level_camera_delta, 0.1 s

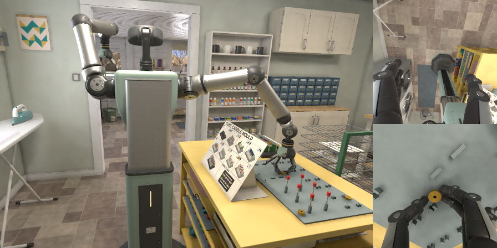R 557 565 1125, 0 100 0, -90 0 45, 25, tips 0 -22 145, 23 20 146, 0 20 147, -23 102 129. L -539 69 1548, 0 100 0, 97 0 23, 126, tips 0 76 145, 23 -74 147, 0 -74 147, -23 -74 147. Base. Camera 1432, 1 26 96, 100 -3 0

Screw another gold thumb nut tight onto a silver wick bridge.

R500500500500500500495t500505499i500496500m500497499r500498502 L500500500500500500500 B500500500
